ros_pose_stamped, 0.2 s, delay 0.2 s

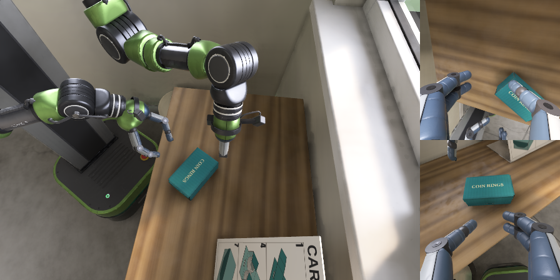R 451 86 809, 72 -1 -70, -2 -100 0, 45, tips 0 -31 145, 12 30 146, -12 31 146. L 593 192 855, -12 20 -97, 50 -83 -24, 65, tips 0 41 145, 12 -40 146, -12 -40 146. Base. Camera 734 -75 1380, -27 39 -88, 82 58 0
right_pose: {position: {x: 0.4515, y: 0.0858, z: 0.8095}, orientation: {x: 0.921, y: -0.008, z: 0.390, w: 0.004}}
right_gripper: {position: 0.0446}
right_thumb: {thumb_x: 0.0000, thumb_y: -0.0314, thumb_z: 0.1454}
right_index: {index_x: 0.0115, index_y: 0.0301, index_z: 0.1464}
right_middle: {middle_x: -0.0115, middle_y: 0.0305, middle_z: 0.1463}
left_pose: {position: {x: 0.5934, y: 0.1919, z: 0.8552}, orientation: {x: -0.957, y: -0.266, z: 0.032, w: 0.115}}
left_gripper: {position: 0.0645}
left_thumb: {thumb_x: 0.0000, thumb_y: 0.0415, thumb_z: 0.1455}
left_index: {index_x: 0.0115, index_y: -0.0401, index_z: 0.1462}
left_middle: {middle_x: -0.0115, middle_y: -0.0402, middle_z: 0.1465}
base: {forward: 0.0000, left: 0.0000, turn_left: 0.000}

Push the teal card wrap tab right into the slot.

finished: true
